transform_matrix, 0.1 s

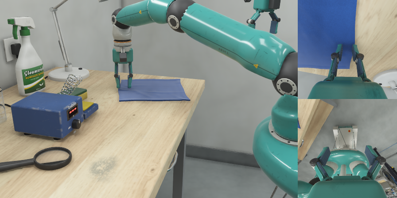R 407 -51 1087, 0 0 -100, 0 -100 0, 96. L 629 386 908, 0 0 -100, 43 90 -1, 28. Camera -406 833 1270, 83 -44 -35, -47 -88 0
right matrix: 1.000 0.000 -0.001 0.407 0.000 -1.000 0.000 -0.051 -0.001 0.000 -1.000 1.087; gripper: 0.096
left matrix: -0.903 0.430 -0.004 0.629 0.430 0.903 -0.004 0.386 0.002 -0.006 -1.000 0.908; gripper: 0.028

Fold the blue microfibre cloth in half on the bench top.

right matrix: 1.000 0.000 -0.001 0.407 0.000 -1.000 0.000 -0.051 -0.001 0.000 -1.000 1.086
left matrix: -0.903 0.430 0.000 0.629 0.430 0.903 -0.002 0.386 0.000 -0.002 -1.000 0.898
